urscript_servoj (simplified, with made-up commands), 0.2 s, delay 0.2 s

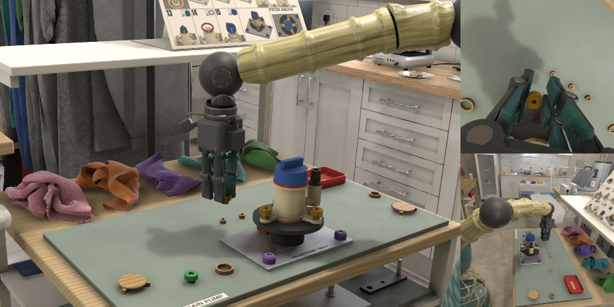R joints 137 33 45 99 -53 -74 37, 747 -177 99, -1 -1 -100, 12 -99 1, 22. Torso joints 405. Camera -42 660 533, 64 -71 -30, -73 -68 3
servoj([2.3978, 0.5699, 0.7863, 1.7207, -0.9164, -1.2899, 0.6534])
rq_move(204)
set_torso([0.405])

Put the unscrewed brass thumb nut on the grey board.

servoj([2.3245, 0.4942, 0.7638, 1.6818, -0.9194, -1.1943, 0.7528])
rq_move(217)
